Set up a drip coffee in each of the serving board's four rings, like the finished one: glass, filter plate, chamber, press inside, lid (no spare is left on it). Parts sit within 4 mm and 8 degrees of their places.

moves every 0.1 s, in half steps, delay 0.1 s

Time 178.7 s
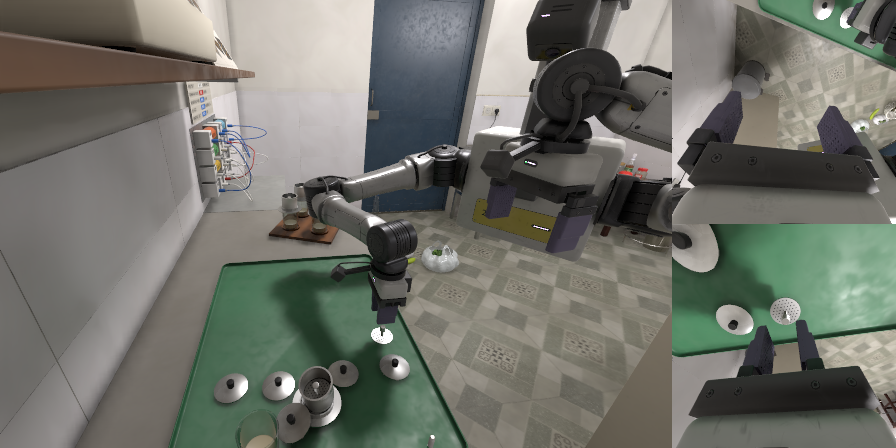C525 R529614379500600500484500599031e495575453 L567546345500600500471500596094e640525316

hold
hold
hold
hold
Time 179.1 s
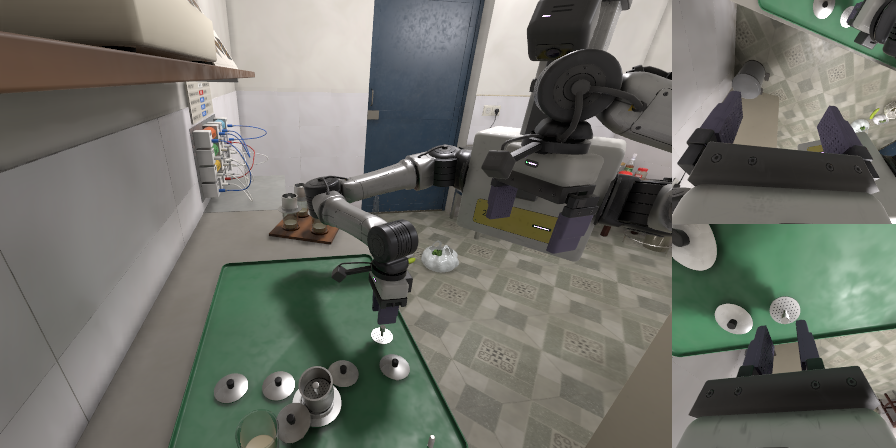C525 R529614379500600500484500599031e495575453 L568546345500600500471500596094e640525316

R499510502
R497518503
R498516504
R499508502
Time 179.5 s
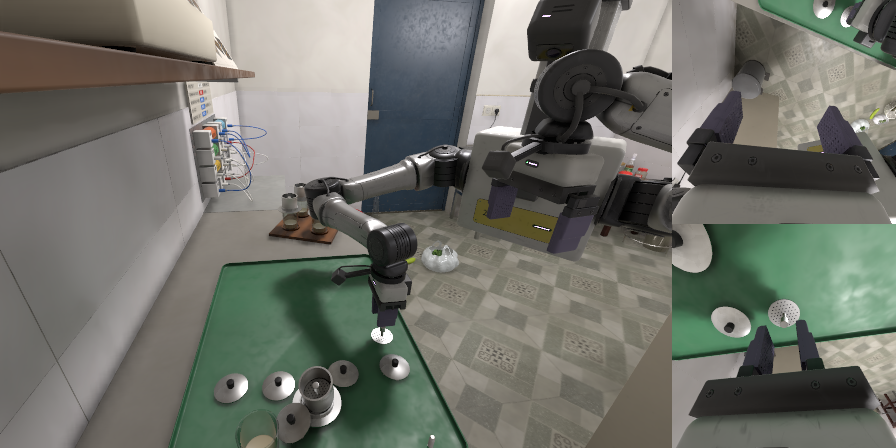C525 R529617380500600500484500599031e495576453 L568546345500600500471500596094e640525316

R500504500
hold
hold
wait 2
R503506499
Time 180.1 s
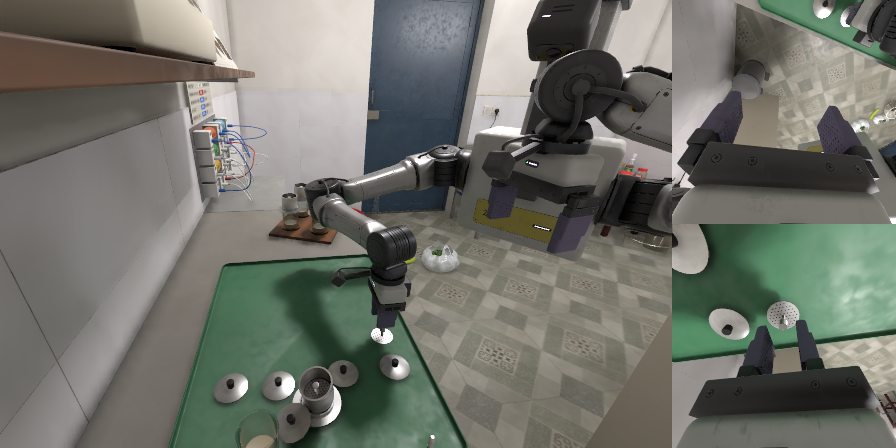C525 R529618380500600500484500599031e495576454 L568546346500600500471500596094e640525316

R503512499
R503516499
R503516499
R503516499
